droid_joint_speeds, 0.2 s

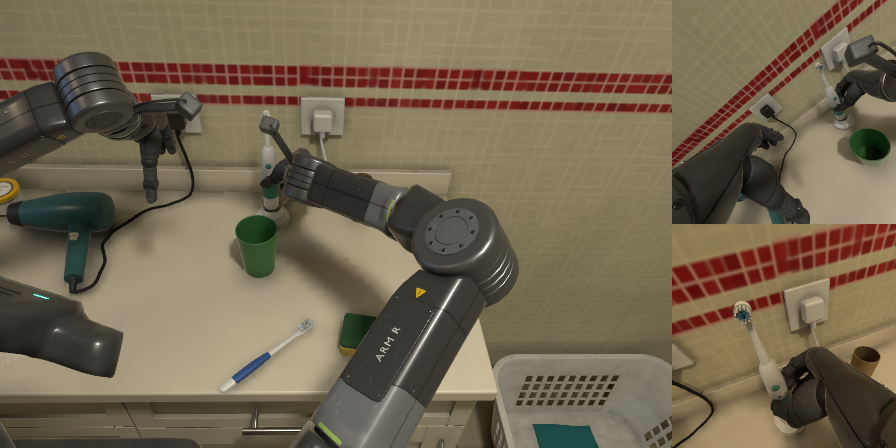R joints -50 143 48 92 66 -30 126, 681 -165 116, 36 62 -70, 84 -55 -5, 22, tips 15 28 125, 21 66 126, 4 65 125, -12 59 122, -28 61 109. L joints 116 12 -72 82 -111 101 -115, 546 -6 239, 0 0 -100, -100 0 0, 96, tips 15 12 123, 21 -106 124, 4 -106 125, -13 -107 122, -28 -104 102. Torso joints 203. Camera -95 -243 759, 71 -4 -70, -2 -100 4

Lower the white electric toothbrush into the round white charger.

[-0.11, -0.04, 0.10, 0.01, -0.12, -0.05, 0.04, 0.93, 0.000, 0.000, 0.000, 0.000, 0.000, 0.000, 0.000, 0.000, 0.000, 0.000, 0.000, 0.000, 0.000, 0.000, 0.000, 0.00, 0.00, 0.00, 0.00, 0.00, 0.00, 0.00, 0.00, 0.000, 0.000, 0.000, 0.000, 0.000, 0.000, 0.000, 0.000, 0.000, 0.000, 0.000, 0.000, 0.000, 0.000, 0.000, 0.001]
